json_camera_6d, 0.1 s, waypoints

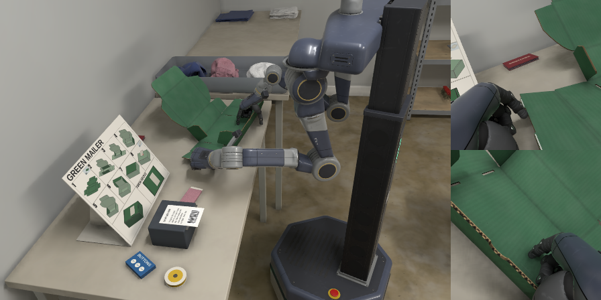R 108 -121 1589, 14 83 54, -97 1 23, 58, tips 15 -1 125, 15 101 125, 6 43 74, -10 41 66, -22 39 60. L -78 50 1339, -2 41 91, 90 41 -16, 34, tips 15 -13 124, 16 -81 125, 6 -43 74, -10 -40 66, -21 -39 60. Base. Camera 812, -8 -83 -56
{"right": {"position": [0.108, -0.121, 1.589], "rotation": [-0.182, 0.560, -0.808, -0.974, 0.012, 0.227], "gripper": 0.058, "thumb": [0.015, -0.001, 0.125], "index": [0.015, 0.101, 0.125], "middle": [0.006, 0.043, 0.074], "ring": [-0.010, 0.041, 0.066], "little": [-0.022, 0.039, 0.060]}, "left": {"position": [-0.078, 0.050, 1.339], "rotation": [0.440, -0.816, 0.374, 0.898, 0.408, -0.165], "gripper": 0.034, "thumb": [0.015, -0.013, 0.124], "index": [0.016, -0.081, 0.125], "middle": [0.006, -0.043, 0.074], "ring": [-0.010, -0.040, 0.066], "little": [-0.021, -0.039, 0.060]}, "base": [0.000, 0.000, 0.000]}

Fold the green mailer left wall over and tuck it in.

{"right": {"position": [0.114, -0.109, 1.596], "rotation": [-0.179, 0.559, -0.809, -0.963, 0.069, 0.261], "gripper": 0.043, "thumb": [0.015, 0.000, 0.125], "index": [0.017, 0.083, 0.127], "middle": [0.006, 0.044, 0.074], "ring": [-0.010, 0.041, 0.064], "little": [-0.022, 0.039, 0.060]}, "left": {"position": [-0.077, 0.049, 1.341], "rotation": [0.444, -0.818, 0.364, 0.896, 0.413, -0.165], "gripper": 0.034, "thumb": [0.015, -0.013, 0.124], "index": [0.017, -0.080, 0.126], "middle": [0.006, -0.043, 0.074], "ring": [-0.010, -0.040, 0.066], "little": [-0.021, -0.039, 0.060]}, "base": [0.000, 0.000, 0.000]}
